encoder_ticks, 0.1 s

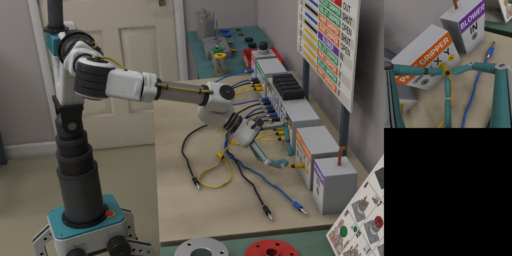R joints 54 107 -64 98 -132 32 34, 520 -760 58, 64 -50 -58, -71 -10 -70, 23, tips 0 -19 168, 16 9 167, -15 8 167. Torso joints 252. Base. Camera -252 -1905 877, 33 83 -45, 91 -40 -6
2660,3261,1315,3163,552,2414,2437,23,0,-19,168,16,9,167,-15,8,167,252,0,0,2048

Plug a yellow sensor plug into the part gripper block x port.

2665,3325,1319,3227,580,2420,2437,29,0,-21,168,17,10,167,-19,11,167,252,0,0,2048
